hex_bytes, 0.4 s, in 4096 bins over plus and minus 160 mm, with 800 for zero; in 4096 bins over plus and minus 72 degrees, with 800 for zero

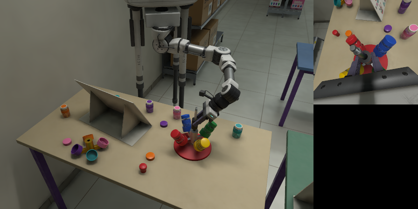R 180 751 877, -61 79 8, 15 1 99, 31. Base. Camera 926, -1 59 81, 100 2 0

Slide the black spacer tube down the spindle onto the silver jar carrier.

79180188F800800800FF4800800800
